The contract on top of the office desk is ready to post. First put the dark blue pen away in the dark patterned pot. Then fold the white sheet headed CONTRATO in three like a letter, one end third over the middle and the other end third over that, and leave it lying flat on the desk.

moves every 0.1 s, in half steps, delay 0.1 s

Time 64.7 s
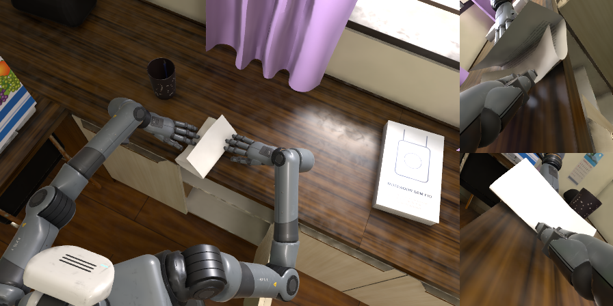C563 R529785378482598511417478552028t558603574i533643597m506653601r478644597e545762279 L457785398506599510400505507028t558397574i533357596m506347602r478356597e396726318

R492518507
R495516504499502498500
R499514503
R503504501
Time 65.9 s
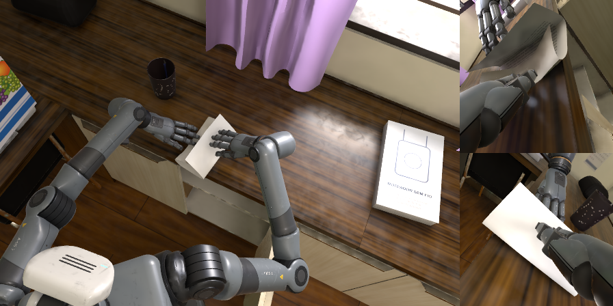C563 R516768374502600499416502554028t558603574i533643597m506653601r478644597e552752285 L457785398506599510400505507028t558397574i533357596m506347601r478356597e396726318

hold
hold
hold
R501502504500498500500
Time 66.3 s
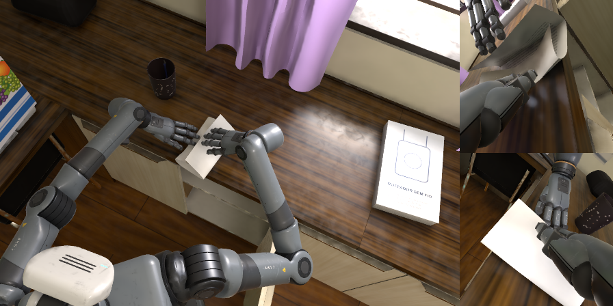C563 R513765374505600497416506554028t558603574i533643597m506653601r478644597e553751287 L457785398506599510400505507028t558397574i533357596m506347601r478356597e396726318

hold
R501504504500500500500
hold
Lm499522519
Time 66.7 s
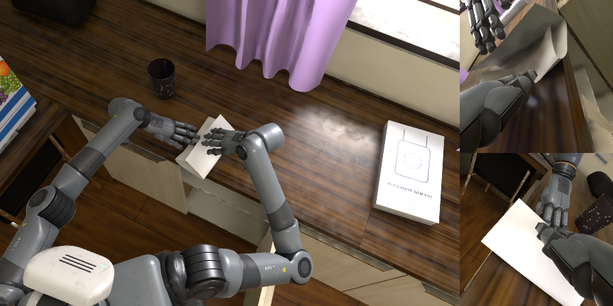C563 R513765374505600497416506553028t558603574i533643597m506653601r478644597e553752286 L457785398506599510400505507028t558397574i533357596m506347601r478356597e397726318

hold
hold
R490500508497500499500
R474498511496500495500 Lm499523520
R471500514495500491500
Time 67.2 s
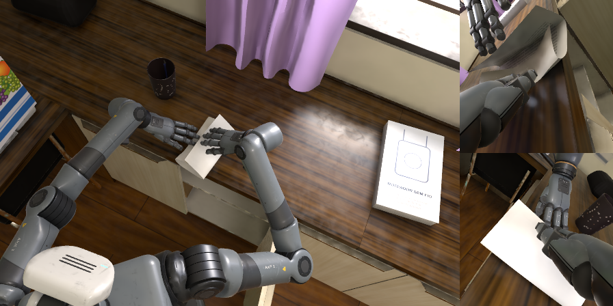C563 R510765374507600496416508553028t558603574i533643597m506653601r478644597e553750289 L457785398506599510400505507028t558397574i533357596m506347601r478356597e396726318

R476504517492500490500
R487510513491500486500
R499518504490500482500
R504522501490500484500
